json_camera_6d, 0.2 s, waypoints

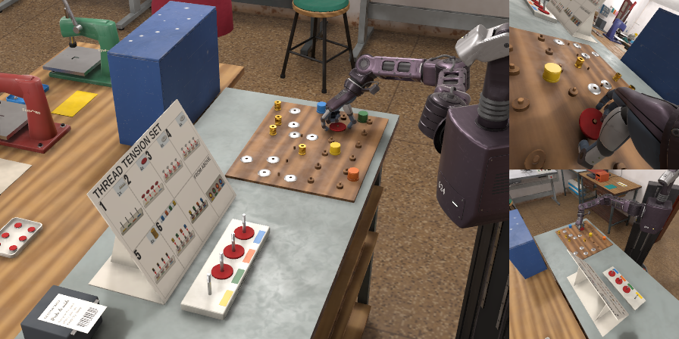R 247 -121 2139, 5 92 38, -98 11 -15, 39, tips 13 4 96, 13 74 97, 5 37 62, -8 34 55, -18 33 50. Base. Camera 1127, -2 -82 -57
{"arm": {"position": [0.247, -0.121, 2.139], "rotation": [0.179, 0.370, -0.912, -0.983, 0.113, -0.147], "gripper": 0.039, "thumb": [0.013, 0.004, 0.096], "index": [0.013, 0.074, 0.097], "middle": [0.005, 0.037, 0.062], "ring": [-0.008, 0.034, 0.055], "little": [-0.018, 0.033, 0.050]}, "base": [0.000, 0.000, 0.000]}

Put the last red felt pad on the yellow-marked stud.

{"arm": {"position": [0.247, -0.119, 2.140], "rotation": [0.179, 0.371, -0.911, -0.983, 0.114, -0.147], "gripper": 0.038, "thumb": [0.013, 0.004, 0.096], "index": [0.013, 0.074, 0.097], "middle": [0.005, 0.037, 0.062], "ring": [-0.008, 0.034, 0.055], "little": [-0.017, 0.033, 0.050]}, "base": [0.000, 0.000, 0.000]}
